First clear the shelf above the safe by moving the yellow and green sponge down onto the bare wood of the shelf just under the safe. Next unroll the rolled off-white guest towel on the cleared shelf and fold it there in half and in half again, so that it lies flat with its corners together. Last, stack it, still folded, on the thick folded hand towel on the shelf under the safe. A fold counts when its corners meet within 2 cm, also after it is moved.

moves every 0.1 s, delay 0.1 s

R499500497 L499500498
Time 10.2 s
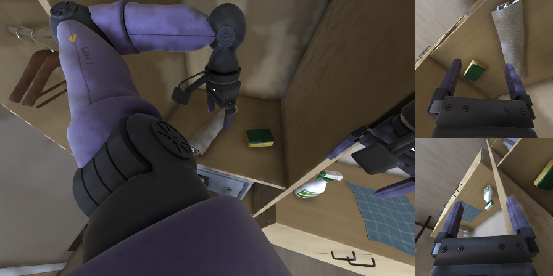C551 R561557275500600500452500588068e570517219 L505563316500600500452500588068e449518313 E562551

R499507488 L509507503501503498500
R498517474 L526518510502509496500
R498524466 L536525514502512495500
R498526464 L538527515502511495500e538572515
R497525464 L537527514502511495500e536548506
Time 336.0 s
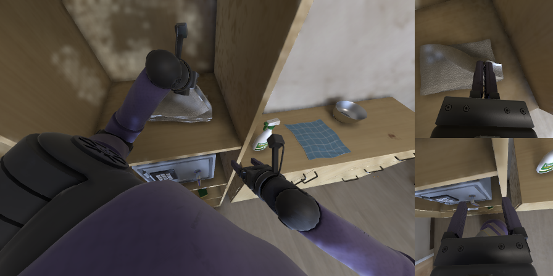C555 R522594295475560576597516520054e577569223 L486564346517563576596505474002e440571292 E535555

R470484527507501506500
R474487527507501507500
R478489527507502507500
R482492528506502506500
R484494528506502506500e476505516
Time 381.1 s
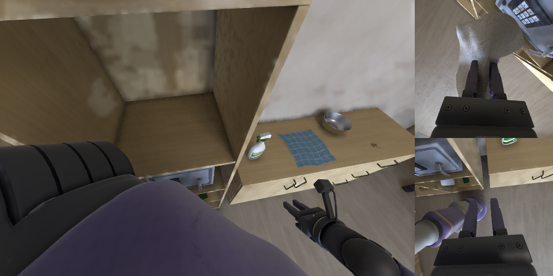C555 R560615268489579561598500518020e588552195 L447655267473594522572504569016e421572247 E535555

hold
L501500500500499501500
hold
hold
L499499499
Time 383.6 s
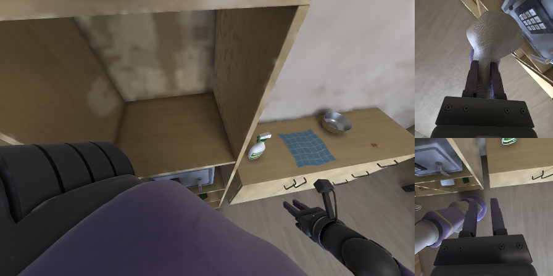C555 R560615268489579561598500518020e588552195 L444656266470593520568506573016e420571246 E535555

hold
hold
hold
hold
hold
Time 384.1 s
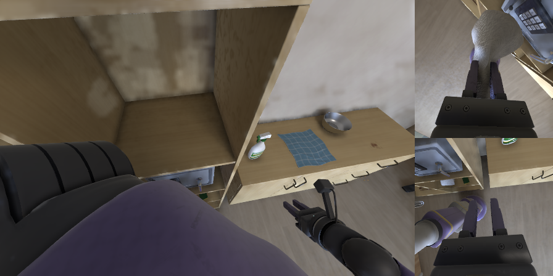C555 R560615268489579561598500518020e588552195 L444656266470593520568506573016e420571246 E535555

hold
hold
hold
hold
hold
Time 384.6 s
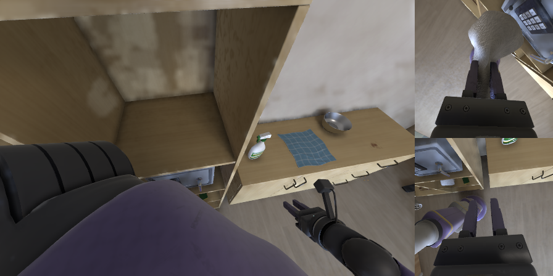C555 R560615268489579561598500518020e588552195 L444656266470593520568506573016e420571246 E535555

hold
hold
R499501499 L499501499
R499503499e500504500 L499504499e499504500
R499507499e500508500 L499507499e499507501
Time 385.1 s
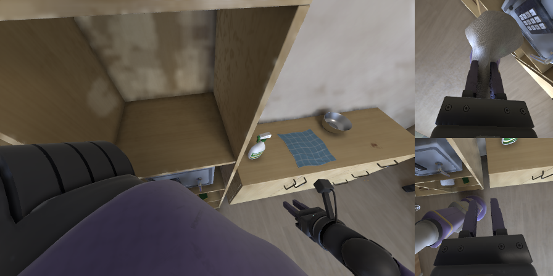C555 R560615268489579561598500518020e588552195 L444656266470593520568506573016e421571246 E535555

R499510499e500511500 L499510499e499510502
R499513499e500514500 L499514499e499514502
R499517499e500518500 L499517499e499517501
R499520499e500520500 L499519499e500519501
R499523499e500522501 L499523499e501521501
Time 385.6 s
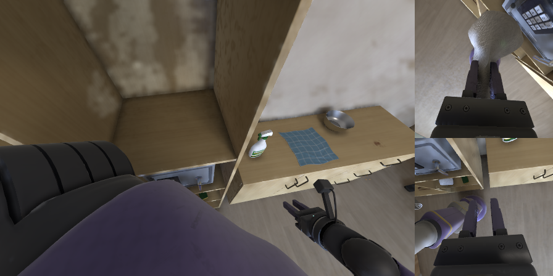C555 R560615268489579561598500518020e587552195 L444656266470593520568506573016e420571247 E535555

R499524499e499522501 L499524499e502522501
R499520499e500520500 L500521499e501520501
R500517499e500518500 L500518499e499518501
R500518499e500519500 L499518499e499518501
R499519499e500520500 L499519498e499519501
